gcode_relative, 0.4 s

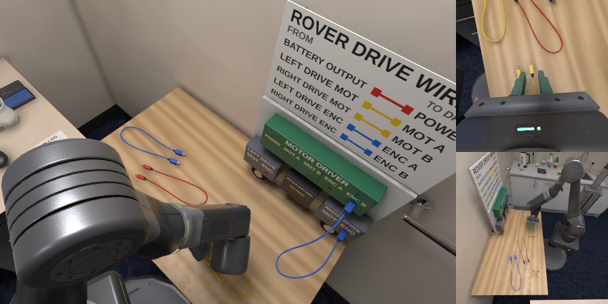R 149 -370 77, 56 9 -82, 17 -98 2, 26. Camera -67 -296 843, 45 -30 -84, -47 -88 6

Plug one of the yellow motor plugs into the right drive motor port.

G91 G1 X9.1 Y3.8 Z-19.7 A0.6 B-0.1 C1.3 S25.8
